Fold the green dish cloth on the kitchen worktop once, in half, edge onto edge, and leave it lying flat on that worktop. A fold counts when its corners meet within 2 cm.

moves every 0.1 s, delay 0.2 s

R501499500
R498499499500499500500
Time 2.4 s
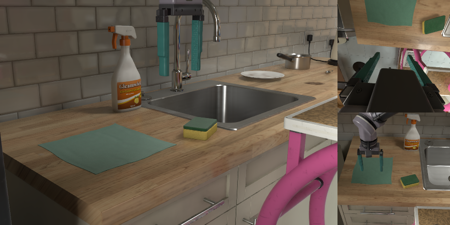C515 R506530438500600500570500572080e584414467

R493499499500497501493
R483500498501494502500
R472502497502490504485
R463506496502486505500
R458509496502483505483
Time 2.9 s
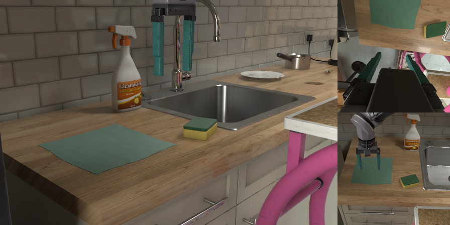C515 R500530437497600501564501577058e579417466

R456513496502482506500
R458518495502482507490
R462523495502482507500
R464527496502482506500
R468532496502481506500
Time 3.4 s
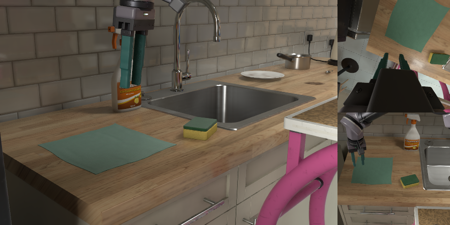C515 R478538435487599502537502593031e565427463

R472537497502481507500
R478539498502483507500
R484538498502485506500
R490531498501488504500
R495521499501492503500
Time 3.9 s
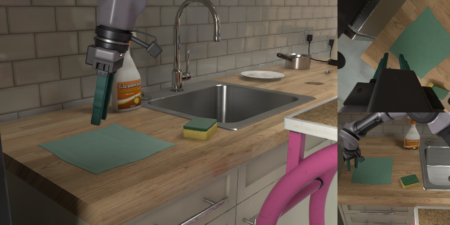C515 R464557434477597501506501600031e553439462

R498510500
R501503499500499501500
hold
hold
R501499500
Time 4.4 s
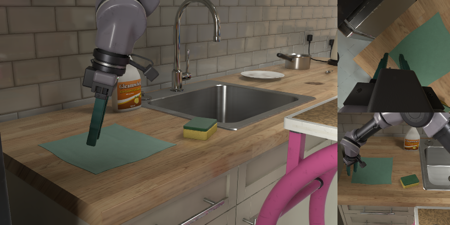C515 R462564433475597500499500600031e550442462

hold
hold
R502498500
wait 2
R501498500
hold
R501499500
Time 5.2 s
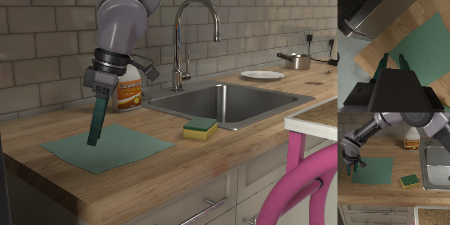C515 R463564434475597500499500600031e550442462

R501502500
R501507500
R500514501
R500520501
R500523501
R501521500
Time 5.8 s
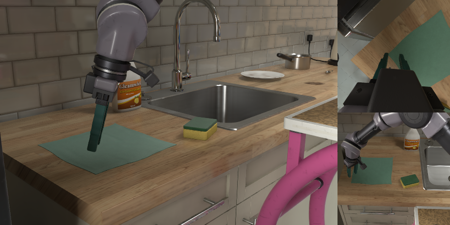C515 R462569434475597500499500600031e548445462

R501516500
R501509500
R501503500
hold
hold
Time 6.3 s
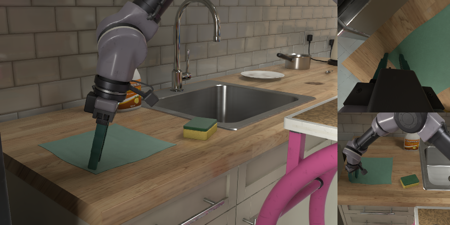C515 R462577434475597500499500600031e545449460

hold
R501500500
R501501500
R501503500
R501503500
R501503500
R501502500
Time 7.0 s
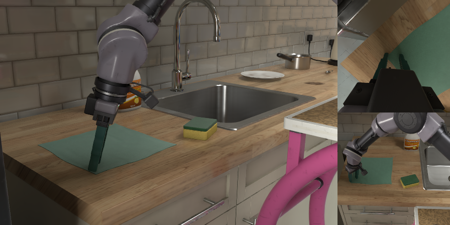C515 R462578434475597500499500600031e545450460

R502502500
R502502500500500500497
hold
hold
R501502500500500500508
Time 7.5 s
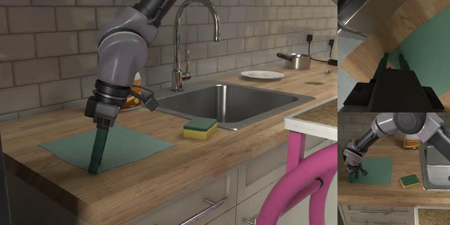C515 R462579434474597499499500600031e545451460

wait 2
R501502502500500500490
R501502504500500500490
R501502506500500500490
R502502507
R502502507
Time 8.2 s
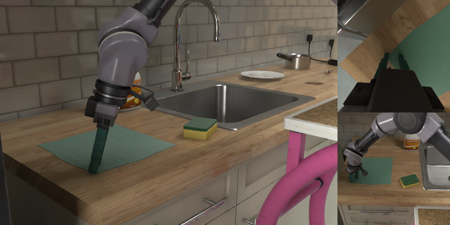C515 R462579435474597499499500600029e545450461

R501502505501500500491
R501502503
hold
hold
hold
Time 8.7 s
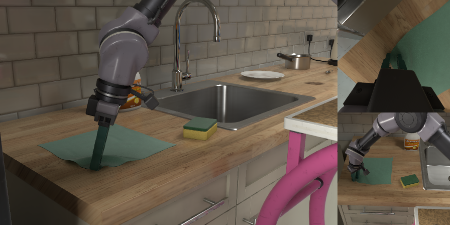C515 R462579437474597500499500600019e545450461

R502502501500500500495
hold
hold
hold
hold
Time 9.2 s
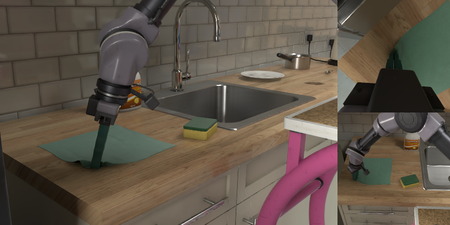C515 R462579437474596499499500600002e545450462

hold
hold
hold
hold
hold
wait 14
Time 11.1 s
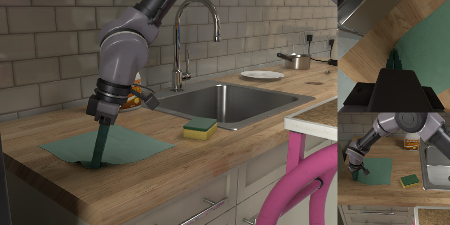C515 R462579437474596499499500600002e545450462

hold
hold
hold
hold
hold
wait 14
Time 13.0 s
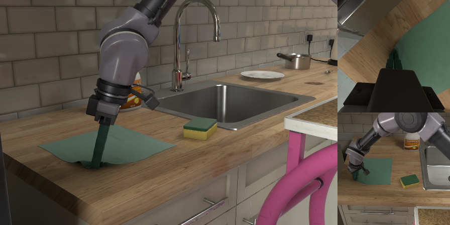C515 R462579437474596499499500600002e545450462

hold
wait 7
R501500503500501500500
R500496506499502500500
R498488512498504501500
R497480516496506502500
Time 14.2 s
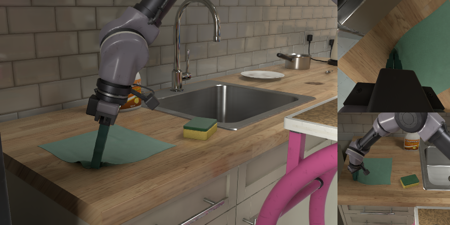C515 R462579438474596499500500600002e545450463

R496473522494508503500
R495469526494509504500
R496467530493511504500
R497469531492512504500
R499473534492512504500
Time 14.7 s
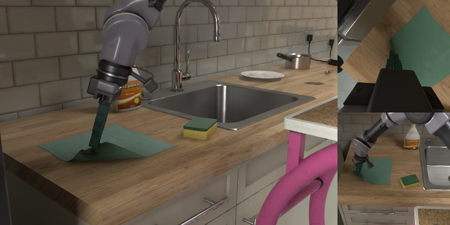C515 R460567448469595495512509599002e549440473

R502477534492512504500
R506483535492512504500
R509490536492512504500
R514499536492512504500
R517505535492512504500
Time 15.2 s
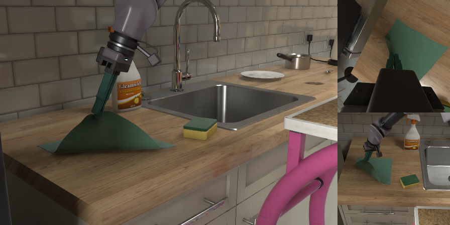C515 R460556466461591489532524592002e556432488

R521511535493512504500
R523512534493512504500
R524509531492512504500
R524503530492512505500
R522491524492512505500
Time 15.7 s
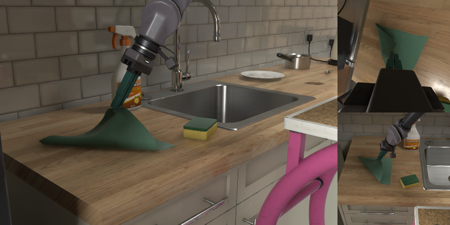C515 R471561485451586487549540577002e561429505

R519480519492512504500
R516470515492512504500
R513464512493511504500
R510465508494509503500
R507470505495507502500
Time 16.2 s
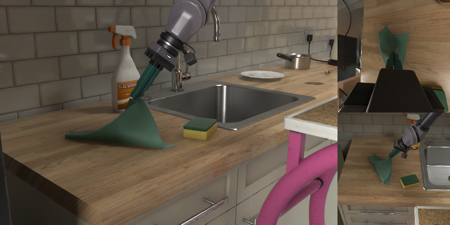C515 R480550495441580487560554559002e575422516

R505479503497505502500
R503486501498503501500
R502493500
R501497499499501500500
hold
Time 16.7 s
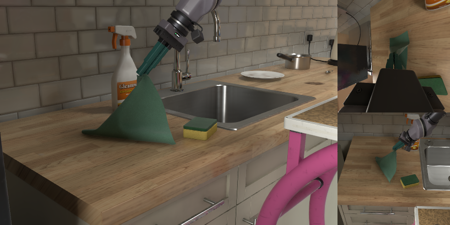C515 R482541497438578488563558551002e583417517

hold
hold
hold
hold
R500499499
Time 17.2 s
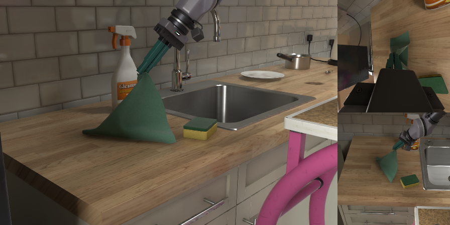C515 R482541497438578488563559550002e584417517

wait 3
R502501496500501501500
R505503493499502501500
R509506487497504502500
R512509484496507502500
R515514478495509503500
R516517476494510504500
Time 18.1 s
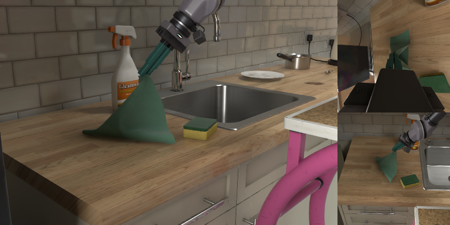C515 R485543493436576488565562544002e582417515

R516522477493511504500e480510495
R514524478493511504500
R512527480493511504500
R510530483493511504500
R508532484493510504500
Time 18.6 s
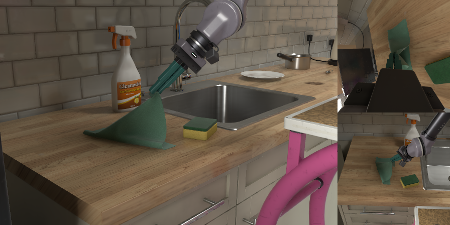C515 R492553482430571492567570526002e571423513

R507533485493510504500
R506530488494510503500
R505526491495508503500
R503517493497505502500
R502511496498503501500
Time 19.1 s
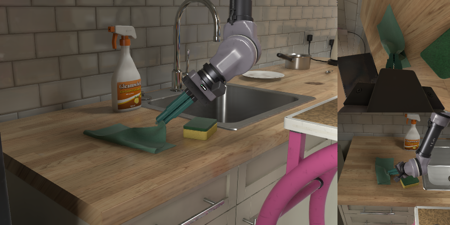C515 R495570475425566497566575506002e553441515

R501504498499502501500
R501501499
hold
hold
hold
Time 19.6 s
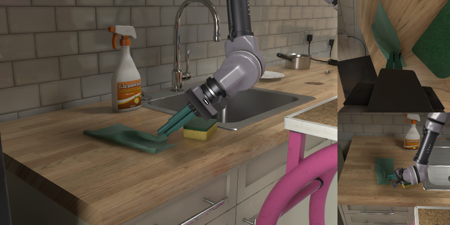C515 R496574474423564499564577501002e550445515

R499496500
R497491501501499500500
R492484503501498499500
R488479504502498499500
R483475504502497499500
R479473502502496499500
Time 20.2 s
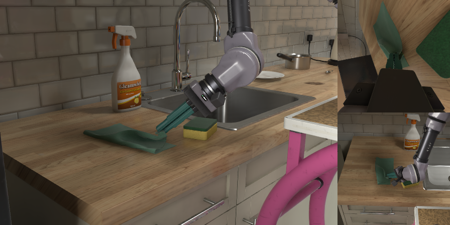C515 R493570475424565498565576503002e554439515

R476473501503495498500
R475476497504494498500
R475485491504494498500
R476496486503495498500
R483508483501498499500
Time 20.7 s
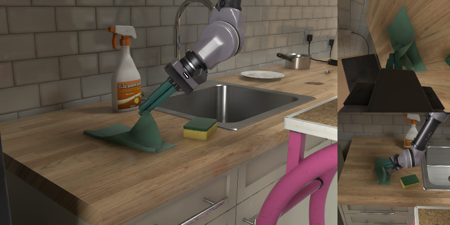C515 R481558475426567496566574512002e562430510

R491515484500501501500
R497514488499502501500
R500510492
R501504497499501501500
hold
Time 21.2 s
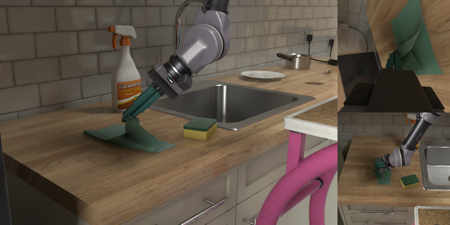C515 R475563468427568495567573514002e555436506

hold
hold
hold
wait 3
R500498501501499499500
R499497503502498499500
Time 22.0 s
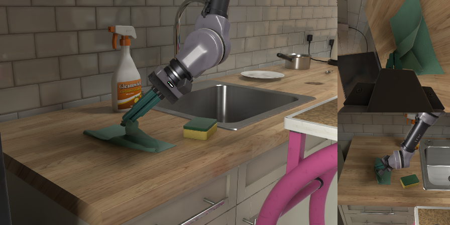C515 R475564468426567495566574513002e554436506

R497495506503496499500
R495495510504494498500
R493493514505492497500
R491491516506491496500
R490489517506490496500
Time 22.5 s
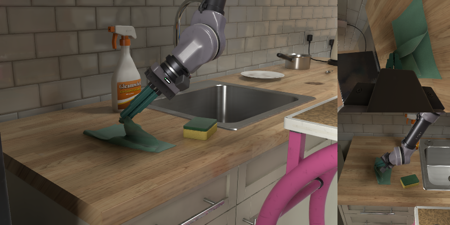C515 R473562472429570493567571523002e557434507

R490487517506489496500
R489484519507489497500
R489479520507490497500
R491473517505492497500
R493468514504494498500
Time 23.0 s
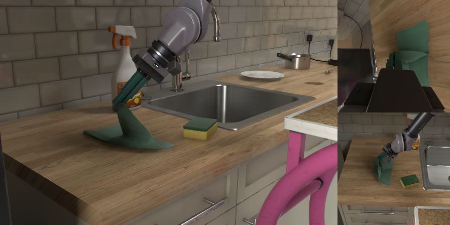C515 R467555481435575489565563543002e563429508

R497469509503496498500
R499473504502497499500
R499480502
R500488502
R501494500
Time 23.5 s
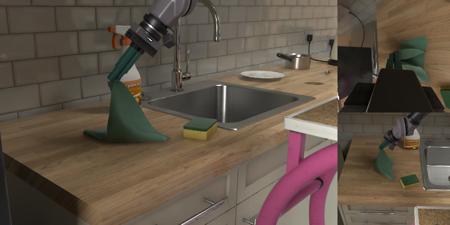C515 R465541486438577488563559550002e571422505

hold
hold
hold
hold
R501499500
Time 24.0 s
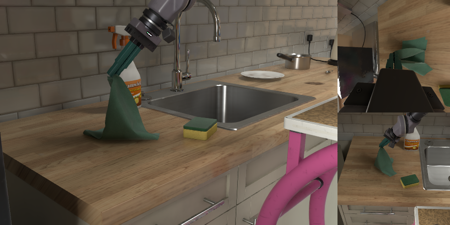C515 R465540486438577488563559550002e571421505

R501501503
R502503508
R504507516499501500500
R505511522498502501500
R506514528498503501500
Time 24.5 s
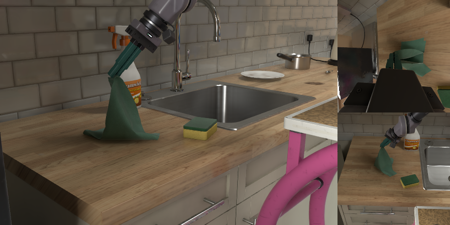C515 R465542490438577488564559550002e571422509

R507515529499503501500
R509516528499502501500
R511518528499502501500
R511520527499502501500
R512520525499501501500
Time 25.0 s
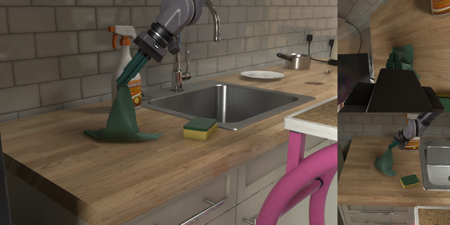C515 R469550504436576489565561545002e572428525

R512520523499501500500
R512518521
R508513514
R506508509500500501500
R503503503
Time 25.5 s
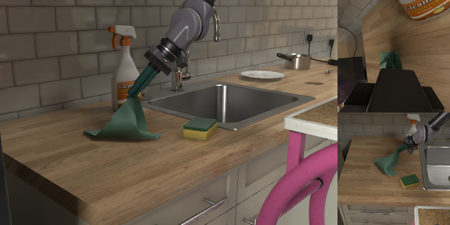C515 R475561516435575489565562543002e573435539

hold
hold
hold
hold
hold
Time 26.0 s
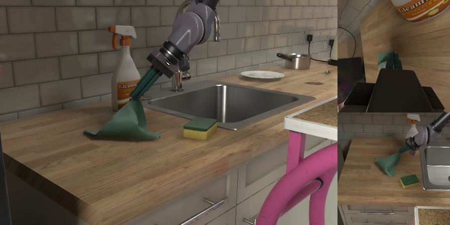C515 R475561517435575489565563543002e573437541

hold
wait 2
R500502502
R499507504500501500500
R497514508
R496519509499501500500
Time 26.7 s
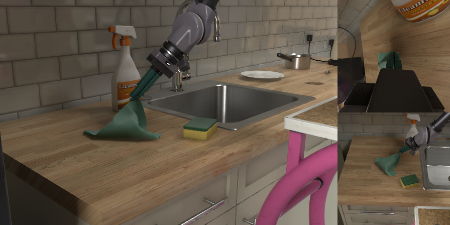C515 R475562517435575489565563543002e573438542

R496523511499502501500
R497523509499502501500
R497518506499502501500
R498512503499502501500
hold
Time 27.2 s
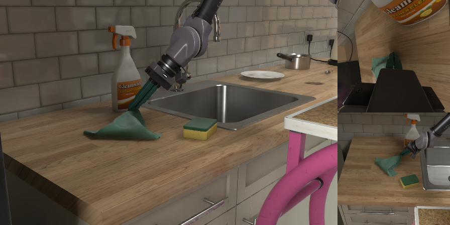C515 R473573522434575489566564540002e569448550

hold
hold
hold
R500499500500500500510
hold
hold
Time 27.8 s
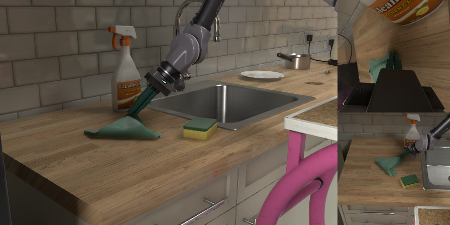C515 R472575523433574490566565539002e568450551

hold
R501499499500500500504
R501498498501500499500
R500497498502500497509
R499495498503500494500
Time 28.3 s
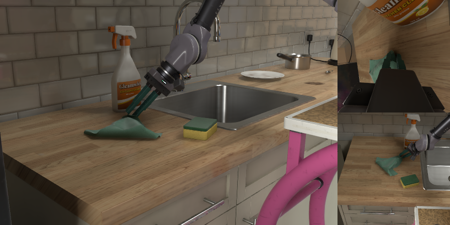C515 R472575523434574490566565539016e568449550

R499495499505500491503
R500496499507500488500
R501497499508500485500
R502500500508499483500
R503502500508499482500
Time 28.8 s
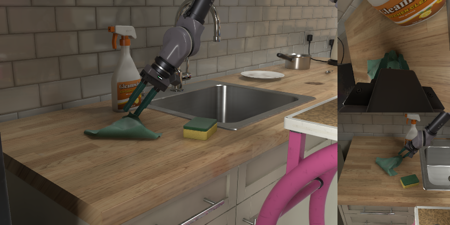C515 R472574523445583496574551543028e560439528

R505505502508499481500
R508504504507499481500
R515504509507499481500
R520503512506500482500
R520502511505500485500
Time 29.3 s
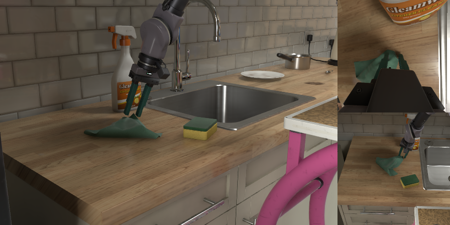C515 R475576524474596506584520550028e549440498

R517503509504500488500
R511504505503500492500
R506505503502500495500
hold
R502500500501500499500
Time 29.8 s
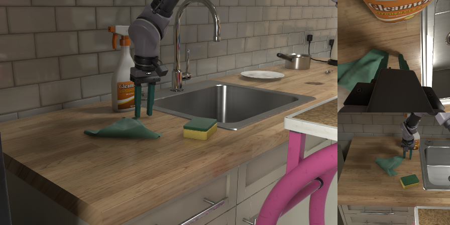C515 R482578529495599513586498551028e545445491

hold
R501500499
hold
R501496499
R501490498
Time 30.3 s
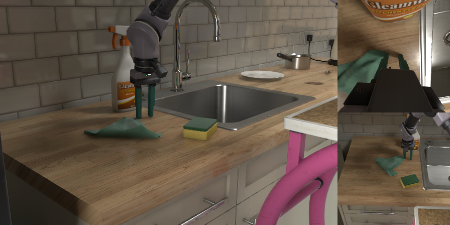C515 R482579529496599514586496551028e545445490

R503480493499499500500
R506472487499497500500
R510470475497495499500
R514473463496493498490
R516481455495492497500
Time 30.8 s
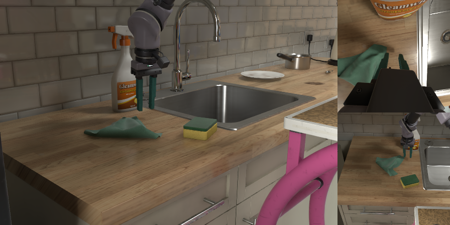C515 R484569523496599511584497554028e551438488

R517489451495491498478
R517499450495491498500
R516506451495492498474
R512512459496494498500
R507514467497496499500
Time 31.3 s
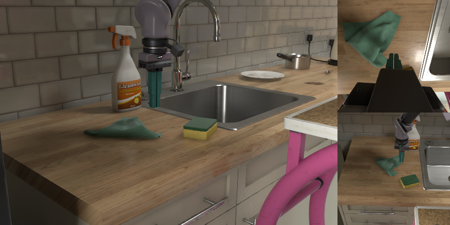C515 R492565499499600503575499566000e558430483

R504513478498498499500
R502510488
R501504495
hold
hold
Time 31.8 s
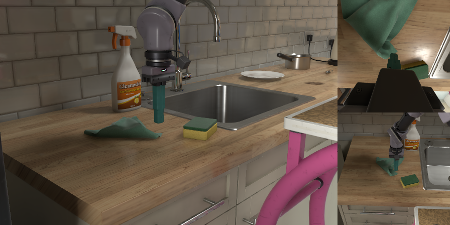C515 R494571489500600500573500569000e556433480

hold
R500502499
R499506499
R498511499
R498514499
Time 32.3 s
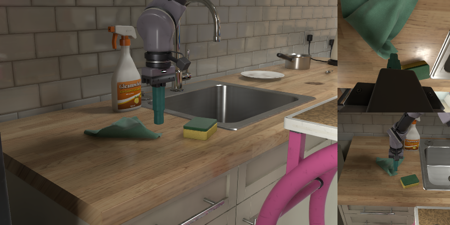C515 R494573489500600500573500569000e555433480

R499513499
R501509499
R501504499
hold
hold
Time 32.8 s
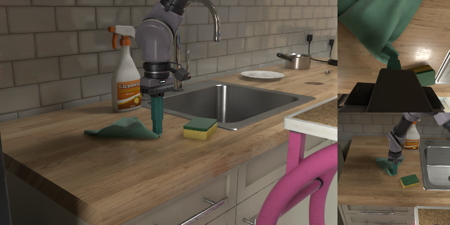C515 R493578489500600500573500569000e551437480

hold
R501499500
R501501500
R501502500
R501502500
